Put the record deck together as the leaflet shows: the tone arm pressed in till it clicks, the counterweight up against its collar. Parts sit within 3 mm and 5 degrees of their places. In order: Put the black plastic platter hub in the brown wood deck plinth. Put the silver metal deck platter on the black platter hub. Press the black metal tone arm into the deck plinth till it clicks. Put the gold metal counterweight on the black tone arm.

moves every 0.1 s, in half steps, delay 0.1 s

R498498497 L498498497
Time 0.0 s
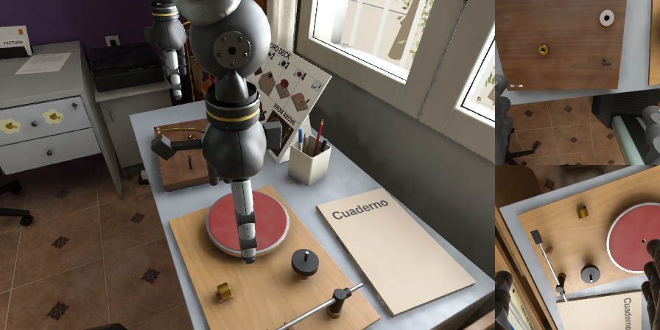C539 R498582324500600500476500597126t500425645i523574647m500574647r477574647e480488254 L455581434500600500524500403126t500576645i523426647m500426647r477426647e386476434

R502502499t500503500i500496500m500496500r500496500
R507506502t500507500i500493500m500493500r500493500e498498514
R518514507t500510500i500490500m500490500r500490500e500504520
R527522510t500511500i500490500m500490500r500490500e503514525
R535534514t500509499i500490499m500490499r500490499e505524531
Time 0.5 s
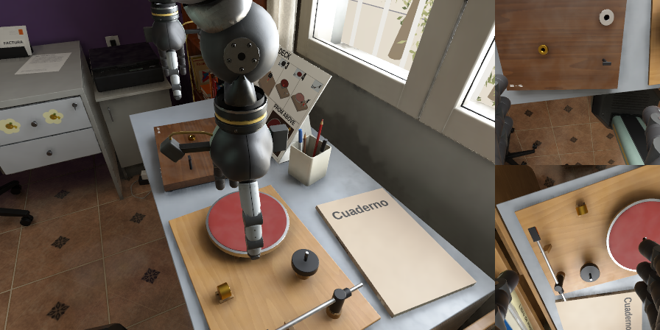C539 R501584325500600500476500597115t500433646i523565647m500565647r477565647e480488257 L455581434500600500524500403126t500576645i523426647m500426647r477426647e386476434

R546542518t500507499i500489499m500489499r500489499
R550548520t500506500i500489500m500489500r500489500
R551548522t500506500i500495500m500495500r500495500
R550546520t500507500i500495500m500495500r500495500
R550546520t500508500i500496500m500496500r500496500
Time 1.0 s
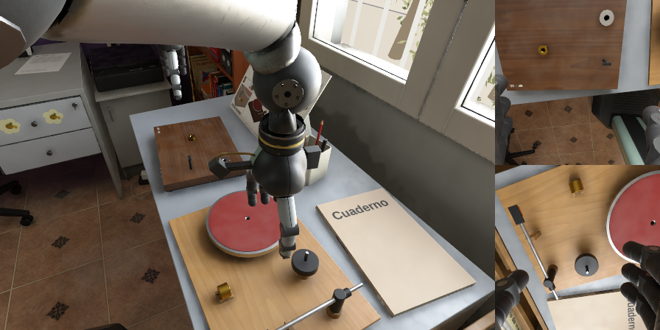C539 R514596331499600499477500597091t500442645i523551647m500551647r477551647e481497267 L455581434500600500524500403126t500576645i523426647m500426647r477426647e386476434

R551548522t500501500i500497500m500497500r500497500
R553550521t500511500i500492500m500492500r500492500
R546556515t500500499i500499500m500499500r500499500
R536562511t500503499
R522558506t500501500e491568542
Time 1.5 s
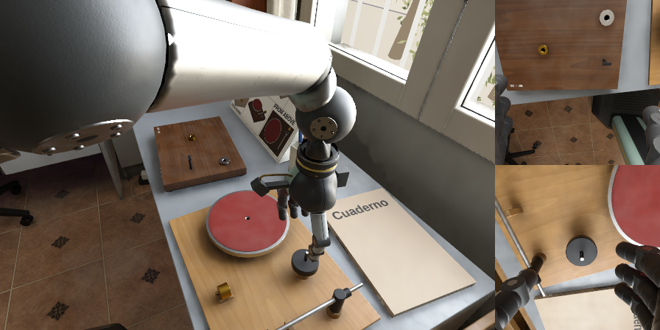C539 R528611336499600499476500597078t500450645i523545647m500545647r477545647e480511282 L455581434500600500524500403126t500576645i523426647m500426647r477426647e386476434

R510550503e488562531
R503536500
R500522500t500501500
R499510498
hold
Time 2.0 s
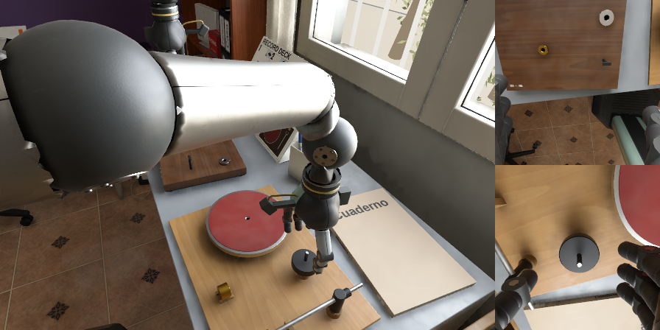C539 R531622338500600500476500597079t500451645i523547647m500547647r477547647e478524289 L455581434500600500524500403126t500576645i523426647m500426647r477426647e386476434

hold
R498498497
hold
hold
R495502496
R495506496
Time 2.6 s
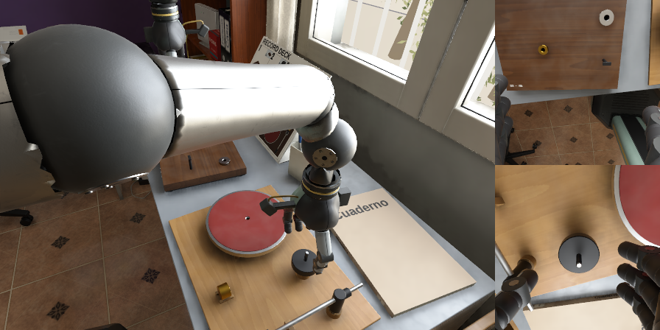C539 R531622338500600500476500597079t500451645i523547647m500547647r477547647e478524289 L455581434500600500524500403126t500576645i523426647m500426647r477426647e386476434

R496512498
R496518498
R496526498
R496530498502500499500
R496530498
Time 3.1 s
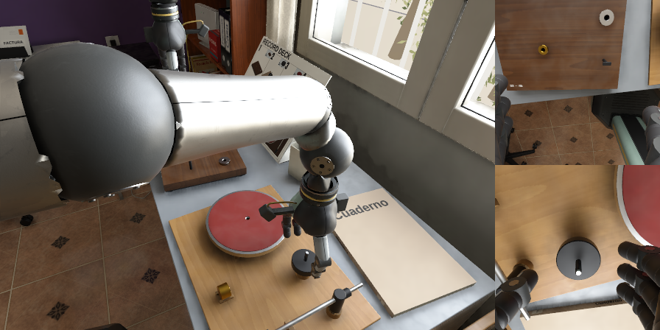C539 R531627338500600500477500597079t500451645i523547647m500547647r477547647e477528291 L455581434500600500524500403126t500576645i523426647m500426647r477426647e386476434

R499528496
R499524498
R497516500
R498510497
R496506495
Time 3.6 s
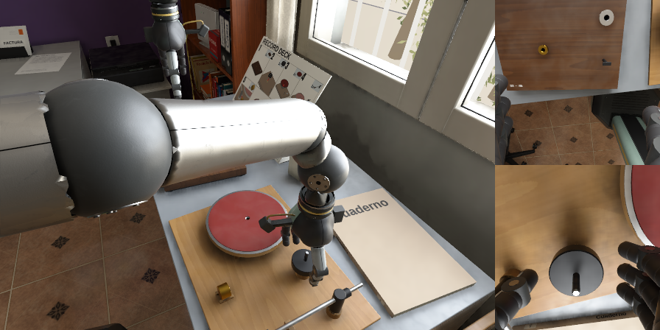C539 R531634339500600500476500597079t500451645i523547647m500547647r477547647e475534293 L455581434500600500524500403126t500576645i523426647m500426647r477426647e386476434

hold
hold
hold
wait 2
R494496492
R493494490
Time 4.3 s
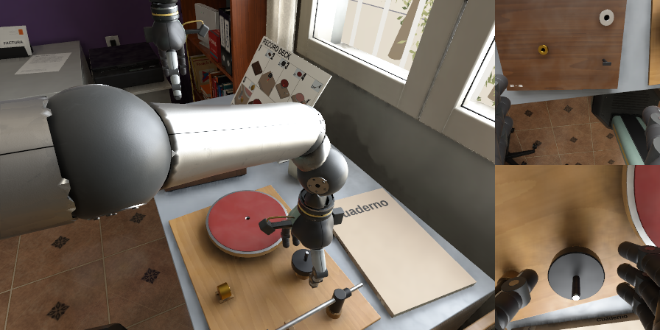C539 R531635339500600500476500597079t500451645i523547647m500547647r477547647e474535294 L455581434500600500524500403126t500576645i523426647m500426647r477426647e386476434

hold
hold
hold
R496500498t500501500i500498500m500498500r500498500
R497502500t500505500i500495500m500495500r500495500
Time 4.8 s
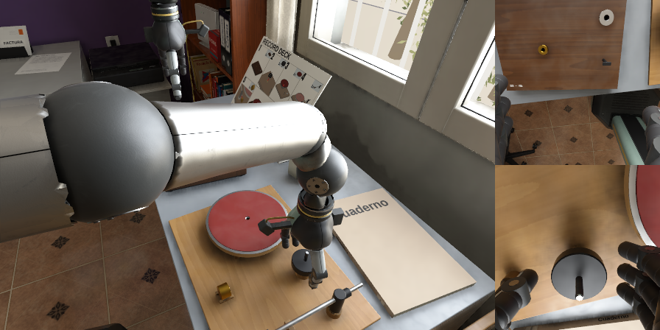C539 R531635338500600500476500597079t500451645i523547647m500547647r477547647e476534292 L455581434500600500524500403126t500576645i523426647m500426647r477426647e386476434

R499504498
Ri500495500m500495500r500495500
Ri500495500m500495500r500495500
Rt500502500i500495500m500495500r500495500
Rt500504500i500495500m500495500r500495500
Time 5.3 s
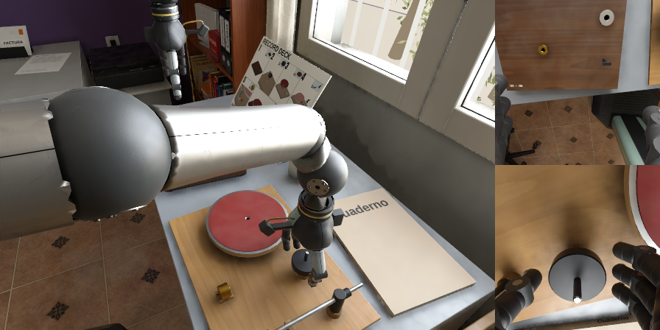C539 R531636338500600500476500597069t500455645i523541646m500541646r477541646e474536294 L455581434500600500524500403126t500576645i523426647m500426647r477426647e386476434

Rt500505500i500495500m500495500r500495500
Ri500495500m500495500r500495500
Rt500505500i500495500m500495500r500495500
Rt500505500i500495500m500495500r500495500
Rt500505500i500495500m500495500r500495500
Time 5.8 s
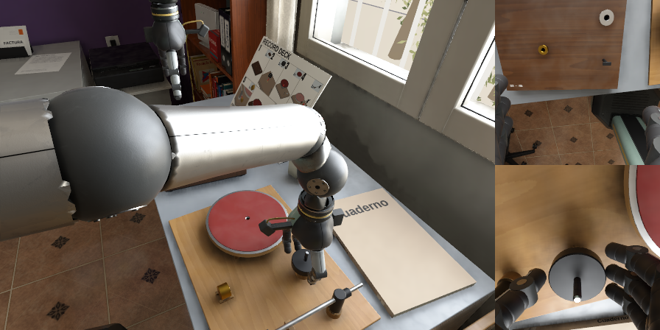C539 R531636338500600500476500597057t500460645i523535647m500535647r477535647e474536293 L455581434500600500524500403126t500576645i523426647m500426647r477426647e386476434

Rt500505500i500495500m500495500r500495500
Rt500500499i500495500m500501500r500495500
Ri500495500r500495500
Ri500495500r500495500
Ri500495500m500499500r500495500
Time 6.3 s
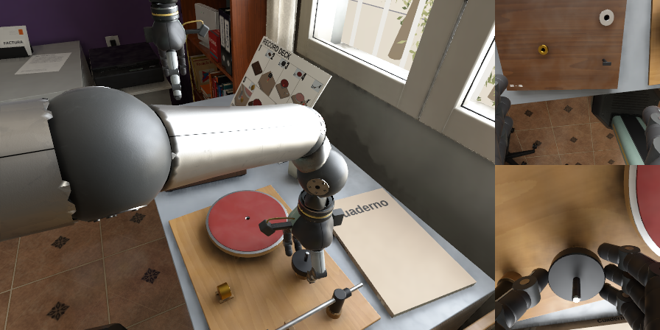C539 R531636338500600500476500597054t500462645i523528647m500534647r477528647e474536293 L455581434500600500524500403126t500576645i523426647m500426647r477426647e386476434

Ri500495500m500499500r500499500
Rt500500501i500495500
R495494496i500495500r500501500 L498500497
R495490496t500501501i500499500r500498500 L496504498
R496480495t500514498i500495498m500493499r500493498 L492510496
